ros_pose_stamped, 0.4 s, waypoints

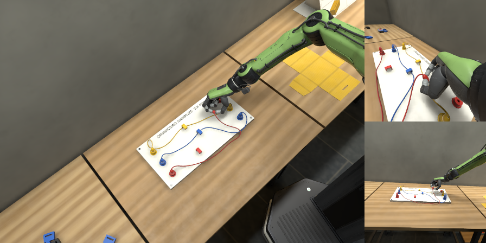R 361 -541 65, 34 35 -87, 79 -61 6, 3, tips 17 34 106, 18 58 107, 7 45 64, -10 42 57. Base. Camera 684 17 1104, -16 -48 -86, -91 41 -6
pose: {position: {x: 0.3608, y: -0.5412, z: 0.0646}, orientation: {x: -0.864, y: -0.436, z: -0.237, w: 0.082}}
gripper: {position: 0.0029}
thumb: {thumb_x: 0.0168, thumb_y: 0.0336, thumb_z: 0.1063}
index: {index_x: 0.0184, index_y: 0.0585, index_z: 0.1071}
middle: {middle_x: 0.0066, middle_y: 0.0447, middle_z: 0.0637}
ring: {ring_x: -0.0100, ring_y: 0.0424, ring_z: 0.0567}
base: {forward: 0.0000, left: 0.0000, turn_left: 0.000}

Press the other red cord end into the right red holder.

pose: {position: {x: 0.3402, y: -0.5477, z: 0.0831}, orientation: {x: -0.809, y: -0.459, z: -0.333, w: 0.154}}
gripper: {position: 0.0000}
thumb: {thumb_x: 0.0167, thumb_y: 0.0364, thumb_z: 0.1052}
index: {index_x: 0.0185, index_y: 0.0553, index_z: 0.1052}
middle: {middle_x: 0.0066, middle_y: 0.0441, middle_z: 0.0657}
ring: {ring_x: -0.0100, ring_y: 0.0421, ring_z: 0.0587}
base: {forward: -0.0002, left: 0.0000, turn_left: 0.000}
